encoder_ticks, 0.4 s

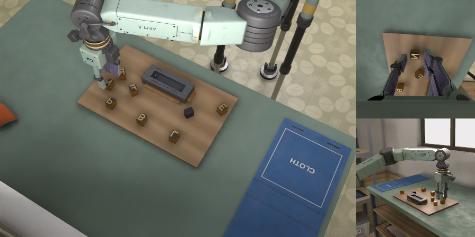R joints 7 107 91 80 73 92 19, 610 -436 63, 0 0 -100, -96 28 0, 41. Torso joints 563. Camera 1175 -148 926, -48 -8 -88, -18 98 1
2132,3268,3085,2962,2876,3094,2261,41,563

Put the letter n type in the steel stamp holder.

2133,3265,3087,2956,2878,3094,2271,32,563
